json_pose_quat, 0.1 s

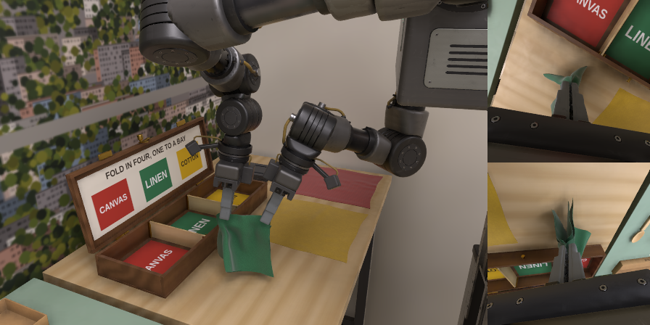R 352 14 143, 38 15 -91, -16 98 9, 3. L 439 26 143, 12 11 -99, 15 -99 -9, 2. Base. Camera 151 756 553, 30 -89 -35, -95 -32 -1
{"right": {"position": [0.352, 0.014, 0.143], "rotation": [0.201, -0.070, 0.975, 0.061], "gripper": 0.003}, "left": {"position": [0.439, 0.026, 0.143], "rotation": [0.051, -0.994, -0.070, -0.065], "gripper": 0.002}, "base": [0.000, 0.000, 0.000]}

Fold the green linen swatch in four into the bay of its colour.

{"right": {"position": [0.360, -0.028, 0.144], "rotation": [0.202, -0.228, 0.952, 0.017], "gripper": 0.006}, "left": {"position": [0.439, 0.012, 0.143], "rotation": [-0.014, -0.971, -0.228, -0.069], "gripper": 0.000}}
